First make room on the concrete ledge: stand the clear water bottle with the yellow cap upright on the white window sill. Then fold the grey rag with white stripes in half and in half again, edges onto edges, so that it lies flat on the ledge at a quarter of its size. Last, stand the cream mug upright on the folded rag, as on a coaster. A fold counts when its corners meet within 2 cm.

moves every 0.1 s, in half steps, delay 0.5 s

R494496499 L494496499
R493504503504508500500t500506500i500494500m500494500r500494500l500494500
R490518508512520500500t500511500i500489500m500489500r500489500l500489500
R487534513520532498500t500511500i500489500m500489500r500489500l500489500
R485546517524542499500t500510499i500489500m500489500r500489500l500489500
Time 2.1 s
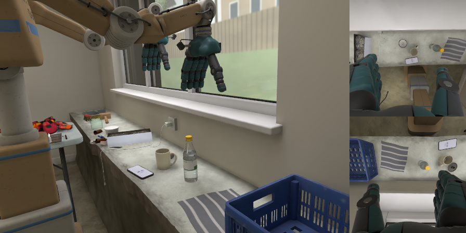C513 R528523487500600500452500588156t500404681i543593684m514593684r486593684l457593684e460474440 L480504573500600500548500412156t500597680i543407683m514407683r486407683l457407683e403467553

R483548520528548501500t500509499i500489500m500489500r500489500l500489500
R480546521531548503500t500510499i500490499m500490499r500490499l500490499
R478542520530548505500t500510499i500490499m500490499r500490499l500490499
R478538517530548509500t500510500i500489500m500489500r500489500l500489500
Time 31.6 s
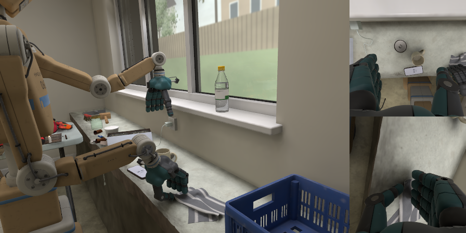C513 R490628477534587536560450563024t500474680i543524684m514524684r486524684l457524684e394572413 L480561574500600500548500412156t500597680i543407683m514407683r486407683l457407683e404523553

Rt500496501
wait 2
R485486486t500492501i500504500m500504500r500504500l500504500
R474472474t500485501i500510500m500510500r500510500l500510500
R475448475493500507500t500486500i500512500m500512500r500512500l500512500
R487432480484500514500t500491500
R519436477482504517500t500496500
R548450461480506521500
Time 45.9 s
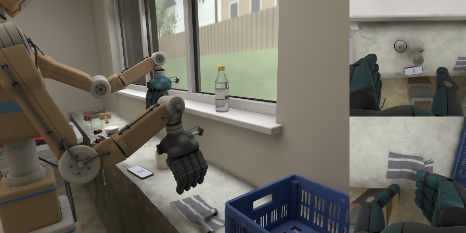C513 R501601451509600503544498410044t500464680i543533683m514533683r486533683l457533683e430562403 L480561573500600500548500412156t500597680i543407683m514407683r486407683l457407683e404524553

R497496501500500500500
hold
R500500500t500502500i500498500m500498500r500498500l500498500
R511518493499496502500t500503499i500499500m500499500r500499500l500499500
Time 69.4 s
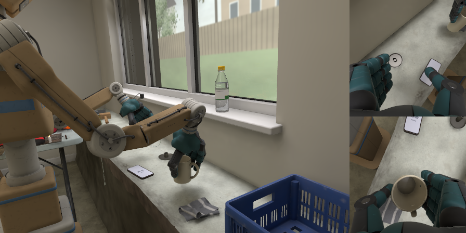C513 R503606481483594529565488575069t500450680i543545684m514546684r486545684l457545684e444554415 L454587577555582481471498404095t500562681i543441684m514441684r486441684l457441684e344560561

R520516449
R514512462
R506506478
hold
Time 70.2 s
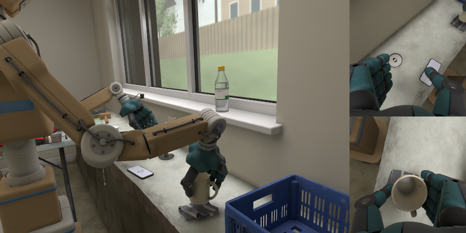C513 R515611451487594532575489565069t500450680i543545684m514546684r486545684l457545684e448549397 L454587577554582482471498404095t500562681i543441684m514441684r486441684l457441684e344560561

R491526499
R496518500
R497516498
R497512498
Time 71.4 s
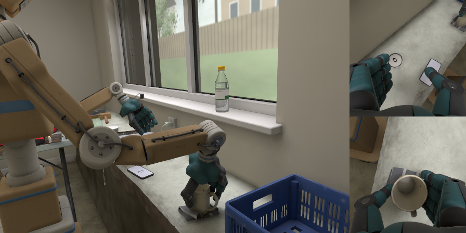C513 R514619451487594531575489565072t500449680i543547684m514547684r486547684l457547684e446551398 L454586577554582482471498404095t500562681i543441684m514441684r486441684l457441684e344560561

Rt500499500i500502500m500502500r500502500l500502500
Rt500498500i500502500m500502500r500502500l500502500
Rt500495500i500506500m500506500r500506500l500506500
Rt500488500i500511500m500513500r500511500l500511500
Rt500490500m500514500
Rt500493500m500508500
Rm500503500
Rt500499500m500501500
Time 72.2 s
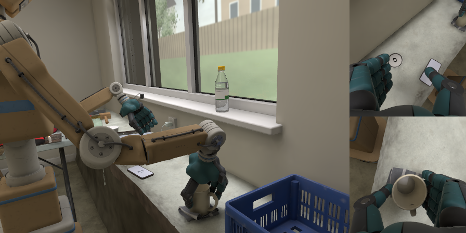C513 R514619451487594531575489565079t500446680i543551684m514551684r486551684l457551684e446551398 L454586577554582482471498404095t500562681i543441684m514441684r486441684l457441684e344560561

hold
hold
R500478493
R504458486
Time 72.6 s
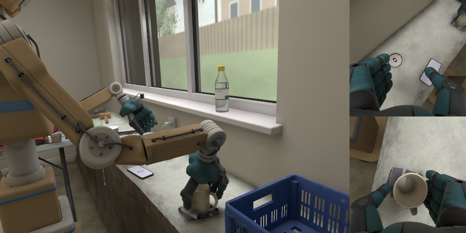C513 R514619451487594531575489565095t500438681i543559684m514559684r486559684l457559684e446551398 L454586577554582482471498404095t500562681i543441684m514441684r486441684l457441684e344560561

R508440479
R511430474
R521428470
R529434464
R534440460
R536444461
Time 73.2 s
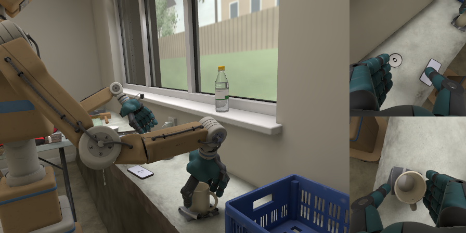C513 R516612448487594531575488565095t500438681i543559684m514559684r486559684l457559684e447549395 L454586577554582482471498404095t500562681i543441684m514441684r486441684l457441684e344560561

R528456470
R518468478
R506484490
R501490498500500500500
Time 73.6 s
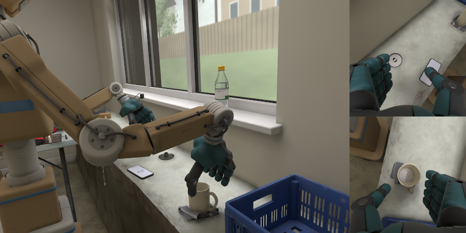C513 R521599442487594531575488565095t500438681i543559684m514559684r486559684l457559684e453542389 L454586577554582482471498404095t500562681i543441684m514441684r486441684l457441684e344560561

R497496501
hold
hold
hold
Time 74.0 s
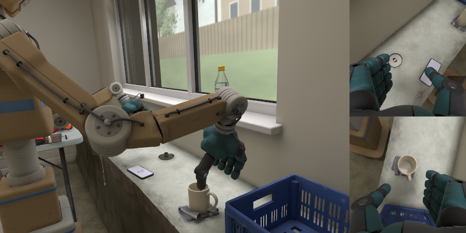C513 R527592435487594531575489566095t500438681i543559684m514559684r486559684l457559684e457536387 L454586577554582482471498404095t500562681i543441684m514441684r486441684l457441684e344560561

hold
hold
hold
hold
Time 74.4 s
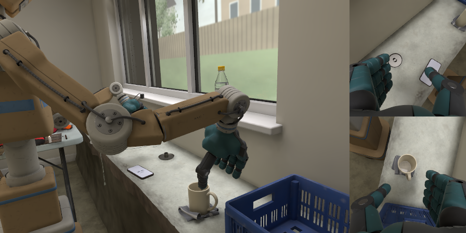C513 R527591436487594531575489566095t500438681i543559684m514559684r486559684l457559684e457536387 L454586577554582482471498404095t500562681i543441684m514441684r486441684l457441684e344560561

hold
hold
hold
hold
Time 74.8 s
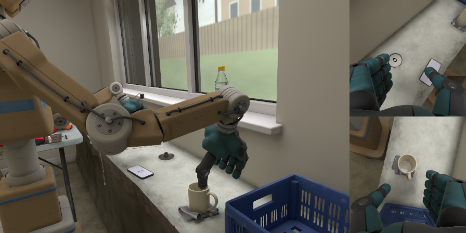C513 R527592435487594531575489566095t500438681i543559684m514559684r486559684l457559684e457536387 L454586577554582482471498404095t500562681i543441684m514441684r486441684l457441684e344560561

hold
hold
hold
hold
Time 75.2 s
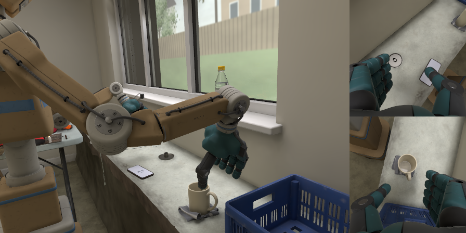C513 R527592435487594531575489566095t500438681i543559684m514559684r486559684l457559684e457536387 L454586577554582482471498404095t500562681i543441684m514441684r486441684l457441684e344560561

done
